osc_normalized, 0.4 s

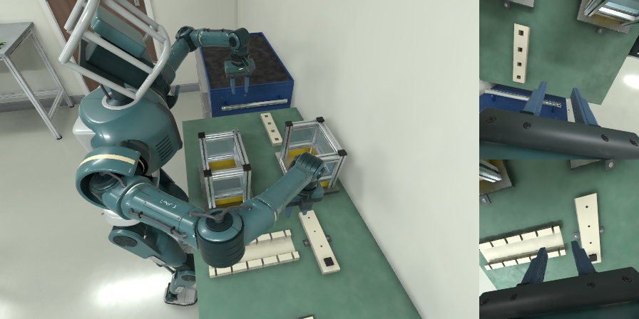R 520 -186 152, -1 0 -100, 99 17 -1, 42. L 360 331 262, 1 3 -100, -98 -18 -1, 43. Base. Camera 336 -628 857, 2 69 -73, 100 -2 0

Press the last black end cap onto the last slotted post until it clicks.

[0.354, -0.341, -0.279, 0.000, 0.000, 0.000, 0.23, 0.000, 0.000, 0.000, 0.000, 0.000, 0.000, 0.22, 0.000, 0.000, 0.000]
